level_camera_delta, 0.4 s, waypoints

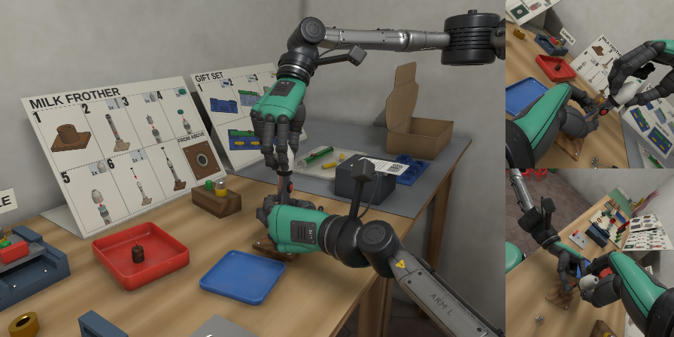R 50 214 632, 0 100 0, -53 0 -85, 24, tips 15 26 124, 24 65 126, 6 66 126, -10 42 56, -22 42 51. L 47 294 626, -6 17 98, 100 0 6, 17, tips 15 -29 124, 24 -61 126, 7 -61 125, -10 -43 56, -22 -41 51. Base. Camera 383, -1 34 94, 100 2 0

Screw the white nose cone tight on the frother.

R500500499499537501485t502519495i498490497m499490496r500500500l500500500 L500500500500500500485t502481494i498512496m499506498r500501500l501501501
